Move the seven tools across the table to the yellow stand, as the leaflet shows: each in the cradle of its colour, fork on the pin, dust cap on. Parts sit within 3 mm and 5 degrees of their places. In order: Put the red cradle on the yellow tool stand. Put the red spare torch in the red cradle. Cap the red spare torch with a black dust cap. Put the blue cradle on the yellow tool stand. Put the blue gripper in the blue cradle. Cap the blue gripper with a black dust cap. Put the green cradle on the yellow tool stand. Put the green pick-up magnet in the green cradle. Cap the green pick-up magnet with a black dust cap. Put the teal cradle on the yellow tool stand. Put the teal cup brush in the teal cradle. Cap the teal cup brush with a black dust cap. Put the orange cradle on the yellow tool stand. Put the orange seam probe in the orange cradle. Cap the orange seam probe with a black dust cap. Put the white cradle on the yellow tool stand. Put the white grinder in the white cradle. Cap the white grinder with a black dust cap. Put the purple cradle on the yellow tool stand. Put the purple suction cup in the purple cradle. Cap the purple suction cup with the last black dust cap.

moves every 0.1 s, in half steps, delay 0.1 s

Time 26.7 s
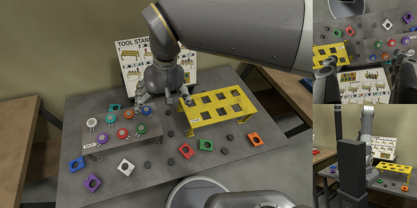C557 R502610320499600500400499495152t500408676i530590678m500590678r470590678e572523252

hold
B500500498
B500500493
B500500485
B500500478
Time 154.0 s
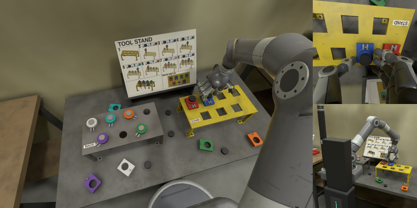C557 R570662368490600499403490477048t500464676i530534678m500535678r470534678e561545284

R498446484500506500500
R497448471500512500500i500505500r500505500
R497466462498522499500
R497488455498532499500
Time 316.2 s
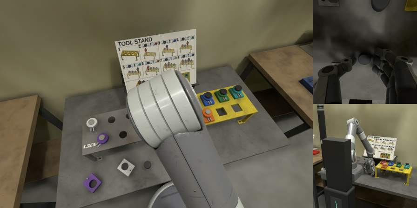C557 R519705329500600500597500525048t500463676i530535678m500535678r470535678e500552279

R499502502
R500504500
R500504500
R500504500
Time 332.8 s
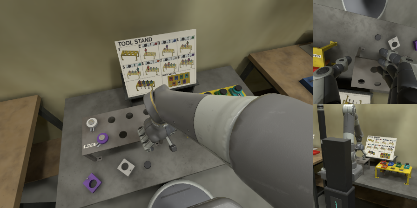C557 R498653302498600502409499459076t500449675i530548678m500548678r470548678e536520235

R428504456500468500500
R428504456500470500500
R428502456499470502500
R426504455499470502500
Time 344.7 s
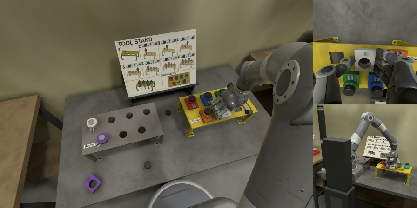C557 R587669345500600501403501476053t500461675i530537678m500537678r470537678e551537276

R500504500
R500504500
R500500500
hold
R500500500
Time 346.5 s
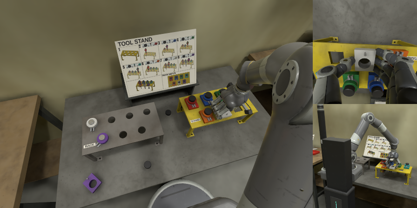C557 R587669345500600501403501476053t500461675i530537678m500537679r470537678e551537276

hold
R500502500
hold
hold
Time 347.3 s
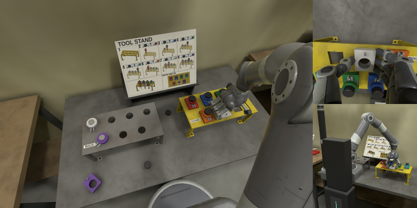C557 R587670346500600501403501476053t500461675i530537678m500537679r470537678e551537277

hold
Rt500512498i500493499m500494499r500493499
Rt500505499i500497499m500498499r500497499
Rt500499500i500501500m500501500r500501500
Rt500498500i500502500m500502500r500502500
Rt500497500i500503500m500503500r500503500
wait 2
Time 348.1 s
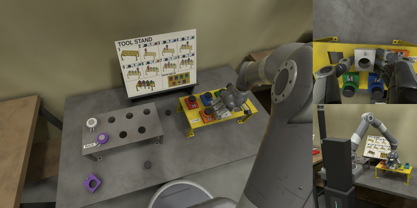C557 R587670346500600501403501476057t500458676i530539678m500539678r470539678e551537277

Rm500502500
Ri500501500r500501500
Rm500501500
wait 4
R500494500
R500488500
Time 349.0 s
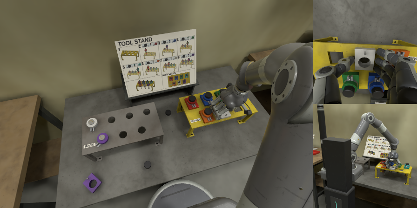C557 R587670346500600501403501476061t500457676i530541678m500541678r470541678e551537277

R500478500
R500470500
R500460500
R500452500
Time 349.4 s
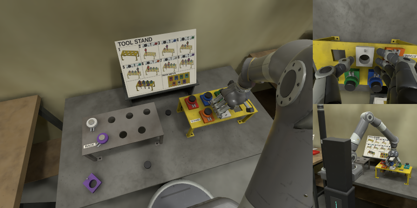C557 R587664346501600502403501476061t500457676i530541678m500541678r470541678e551535274

R494448499
R481454498
R447468497500506500500
R411482494499512502500
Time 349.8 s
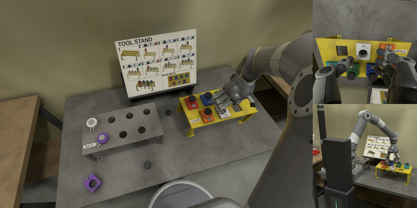C557 R584653345501600502403501477061t500457676i530541678m500541678r470541678e549532269

R396490490499514502500
R394496489500516500500
R394498489498516499500
R388500491497516501500
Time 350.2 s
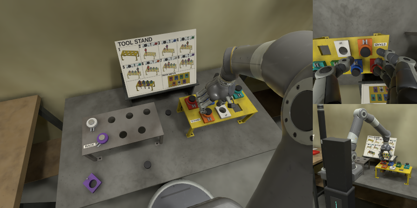C557 R564652343500600502401501487061t500457676i530541678m500541678r470541678e542528262

R388502491499518502500
R394500489499518502500e462498486
R396498490499516502500
R395498492499516502500
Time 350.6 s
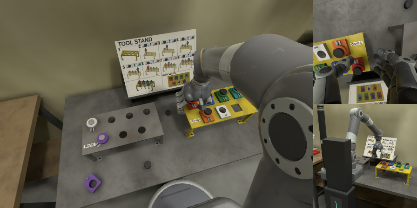C557 R536651341500600501400500502061t500457676i530541678m500541678r470541678e534527258

R394498489499516502500
R392500488500516500500
R393500491500516500500
R395500492499516502500
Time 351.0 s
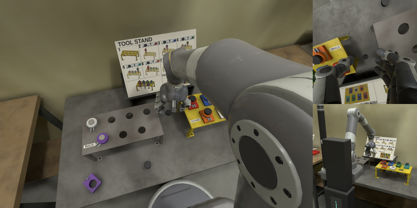C557 R512651338501600501401500515061t500457676i530541678m500541678r470541678e526527257

R395500492499516502500
R395500492501516503500
R394502493501516503500
R391500495499516502500e447520506
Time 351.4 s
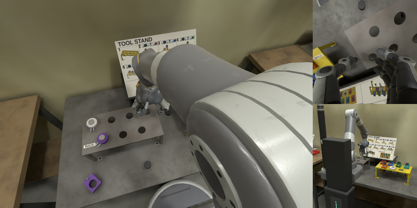C557 R488651337500600501404500528061t500457676i530541678m500541678r470541678e518529257

R390500492499516502500
R392500488500516500500
R394500487500518500500
R394500489501518503500
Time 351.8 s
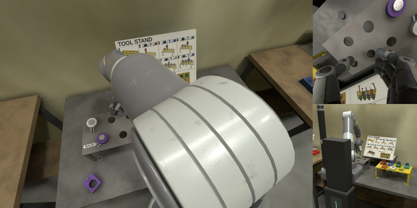C557 R463651335500600501408500540061t500457676i530541678m500541678r470541678e506534258

R396500490501516503500
R397498491499516502500
R396500490499514502500
R396504490501510503500
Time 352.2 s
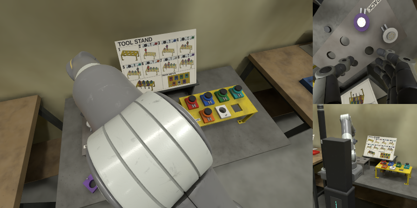C557 R440651332500600500415500552061t500457676i530541678m500541678r470541678e495541259

R406514490
R423524491
R445526496
R464522498e473526502
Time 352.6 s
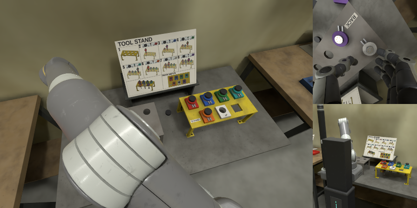C557 R420655330500600500416500555061t500457676i530541678m500541678r470541678e484551261

R485512500
hold
hold
R500498500500500500500
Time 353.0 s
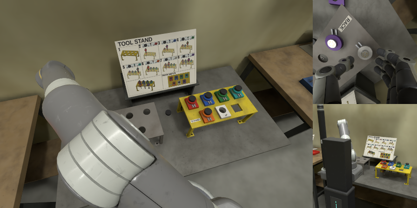C557 R417657330499600501416499555061t500457676i530541678m500541678r470541678e481555262

hold
hold
hold
R502506501t500497500i500503500m500502500r500503500
R500510500
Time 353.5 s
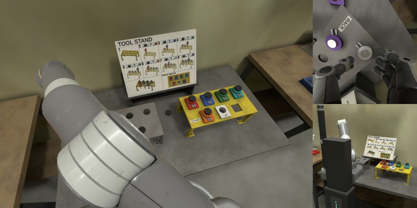C557 R417657330499600501416499555061t500457676i530541678m500541678r470541678e480555262

R500516500
R499520502
R499524502498498499500
R499522502
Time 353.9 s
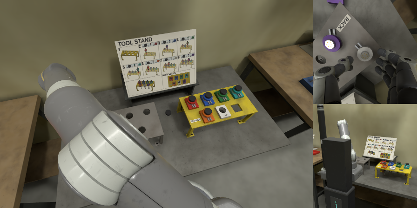C557 R417661330499600501416499555065t500455675i530543678m500543678r470543678e480556262

R502520501
R503518499
R503514499
R500508500
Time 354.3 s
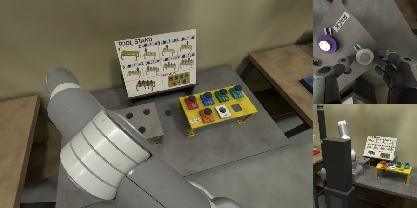C557 R417665330500600500416500554065t500454675i530543678m500543678r470543678e479558264

hold
hold
hold
Rt500508500i500492500m500491500r500492500
Rt500512500i500488500m500488500r500488500
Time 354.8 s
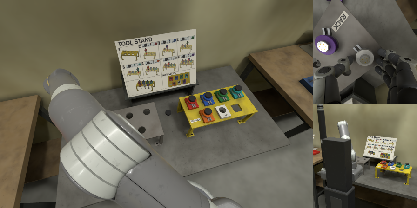C557 R417666330500600500416500554065t500454675i530543678m500543678r470543678e478559264

Rt500512500i500488500m500488500r500488500
Rt500512500i500488500m500487500r500488500
Ri500488500m500497500r500488500
Rt500506498i500499499m500496498r500499499
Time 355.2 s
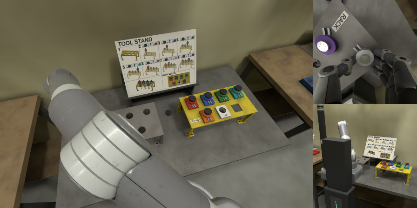C557 R417666330500600500416500554044t500465676i530529678m500532679r470529678e479559264

Rt500513496i500498498m500492497r500498498
Rt500516495i500497498m500489497r500499498
R500500500t500512496m500490497r500498499
Rt500513496i500495499m500488497
Rt500515495i500494498m500487496r500498499
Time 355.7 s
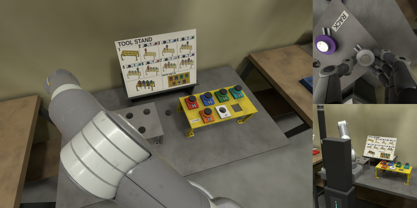C557 R417667330500600500416500554043t500467675i530529677m500533678r470525676e479559264

Rt500516495i500493498
Rt500518495i500491498m500484496r500496499
R500496500t500519495i500490498m500483497r500496500
R500490500t500519494m500483496
R500480500m500482496
R500468500i500489497
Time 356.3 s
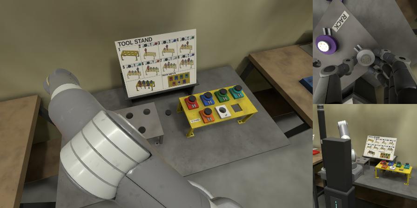C557 R417666330500600500416500554042t500468675i530529678m500534679r470521676e479558264

R500452500
R500432500
R500418500
R500408500
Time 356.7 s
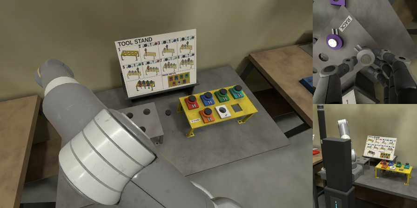C557 R417654330500600500416500554042t500468675i530529678m500534679r470520676e481555262

R499402497
R499396497
R499406497
R503428499
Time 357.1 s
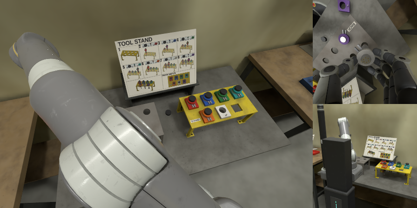C557 R416632330499600500416499554042t500468675i530529678m500534679r470520676e484550260

R521444502
R554450506
R583460510
R599480512e553452479
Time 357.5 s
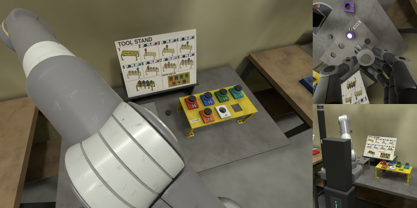C557 R424620331500600500416499554042t500468675i530529678m500534679r470520676e489545259

R604496512
R606500513
R608498512500498500500
R608496512
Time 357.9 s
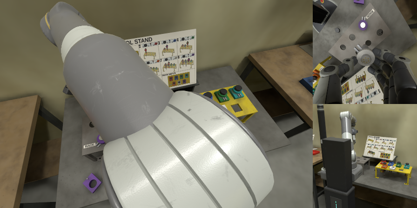C557 R447619334499600500416499554042t500468675i530529678m500534679r470520676e502535254

R606494511
R607494514
R609494514499498497500
R610496513
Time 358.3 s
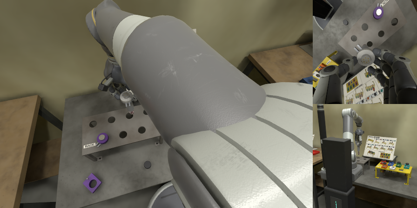C557 R472619337499600500415499553042t500469675i530529678m500534679r470520676e514528251

R609500510
R607500509500500500500
R607500509500498500500
R606498511
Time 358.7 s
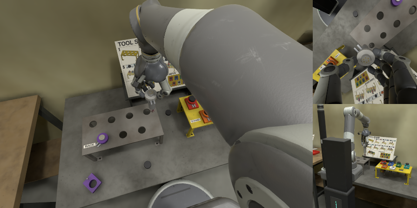C557 R496619339499600500415499552042t500469675i530529678m500534679r470520676e524524248

R606498511e520496493
R604496512501500498500
R602496511
R606498511500498500500
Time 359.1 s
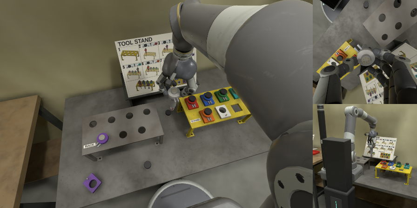C557 R520620342499600501414499551042t500469675i530529678m500534679r470520676e529523247

R607498509500498500500
R608498512
R607498514
R607498514501498498500
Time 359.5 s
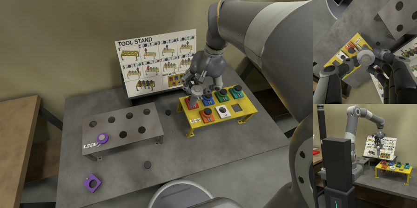C557 R541620344499600501414499550042t500469675i530529678m500534679r470520676e534523249

R608496512
R606494511
R604496512
R604498512
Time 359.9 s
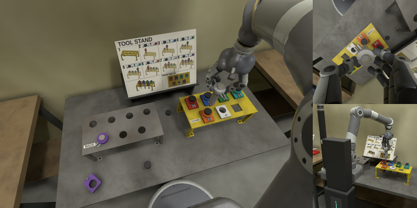C557 R568619347499600501413499549042t500469675i530529678m500534679r470520676e538525255

R592508509
R571524507t500517495m500481495
R544534504e505514528
R517538501
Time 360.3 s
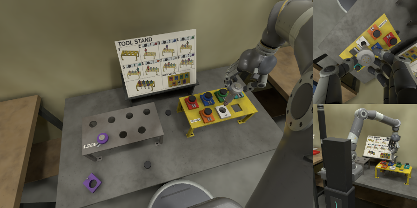C557 R587623349499600501413499550042t500469675i530529678m500534679r470520676e543528263

R502528501
R498510499
hold
hold
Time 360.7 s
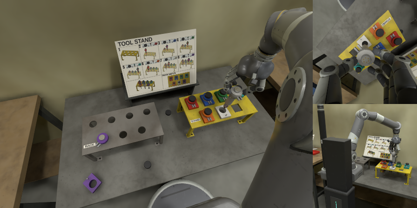C557 R588629350500600501413499550042t500468675i530529678m500534679r470520676e543530266

hold
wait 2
R501498498
R502502501499500502500
R502502501
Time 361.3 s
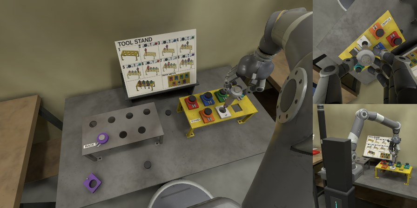C557 R588629350500600501413499550042t500468675i530529678m500534679r470520676e543530266

R503502499501500503500
R501502498
R503504499501502503500
R503506499
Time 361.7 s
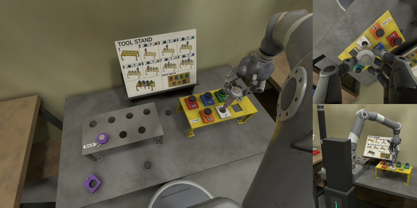C557 R588630349498600502413498550042t500468675i530529678m500534679r470520676e543530266

R501508498
R498508499
R497508501
R500508500
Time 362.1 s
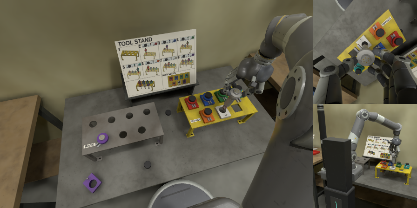C557 R588632349497600502414497550042t500468675i530529678m500534679r470520676e544531267

R500506500
R500506500
R500508500
R498508499
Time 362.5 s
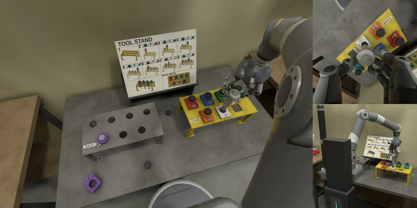C557 R588634350497600502414497550042t500468675i530529678m500534679r470520676e544531268

R498508499
R498508499
R500508500
R500508500
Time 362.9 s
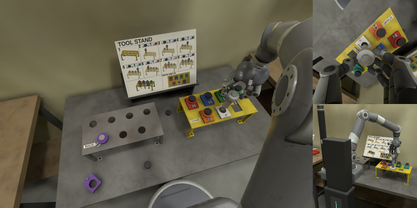C557 R588637350497600502414497550042t500468675i530529678m500534679r470520676e544531269

R500508500
R500508500
R503508499
R503508499
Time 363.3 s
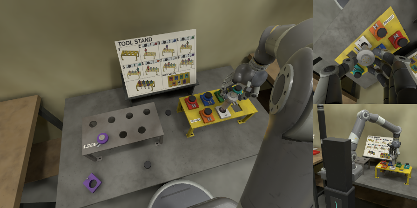C557 R588639350497600502414497550042t500468675i530529678m500534679r470520676e544532270

R500508500
R498508499
R498508499
R501508498
